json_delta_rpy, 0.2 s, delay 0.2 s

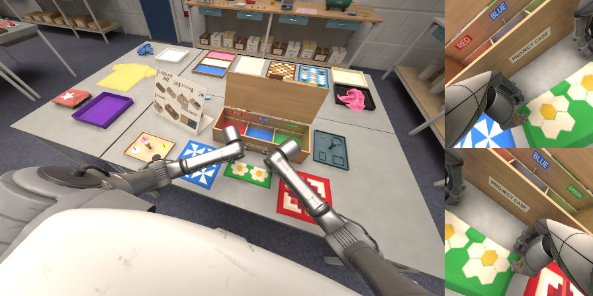R 559 -87 28, -34 -1 -94, 94 2 -34, 26, tips 15 30 134, 25 72 136, 6 72 135, -11 72 131. L 553 115 28, -34 -1 -94, -94 -3 34, 26, tips 15 -29 134, 25 -72 135, 6 -72 135, -11 -72 131. Base. Head 20 54. Camera 123 25 743, 54 20 -82, 34 -94 0

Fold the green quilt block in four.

{"right": {"position": {"x": 3.4, "y": 0.2, "z": 9.2}, "rotation": {"roll": 0.5, "pitch": -2.1, "yaw": 0.0}}, "left": {"position": {"x": 2.3, "y": -0.6, "z": 9.5}, "rotation": {"roll": -0.3, "pitch": -2.2, "yaw": 0.0}, "grip": 0.26}}
